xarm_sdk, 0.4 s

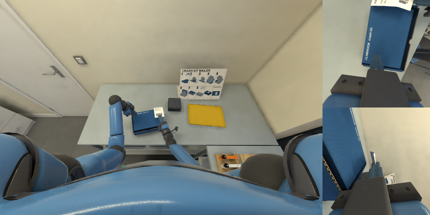R 490 11 139, 94 35 -2, 2 0 100, 0. L 513 209 145, 9 -37 -93, -97 -23 0, 0. Base. Head 0 58. Camera 99 0 904, 53 0 -85, 0 -100 0
right.set_servo_cartesian([490.2, 10.8, 138.7, 91.4, -0.4, 110.6])
right.set_gripper_position(2)
left.set_servo_cartesian([513.0, 208.8, 144.8, -180.0, -22.1, -76.9])
left.set_gripper_position(0)
base.move(0.0, 0.0, 0.0)
head.move(0.0, 58.0)

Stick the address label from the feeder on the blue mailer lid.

right.set_servo_cartesian([466.4, 62.4, 128.5, 92.5, -0.4, 113.3])
right.set_gripper_position(4)
left.set_gripper_position(3)
base.move(-0.1, 0.0, 0.0)
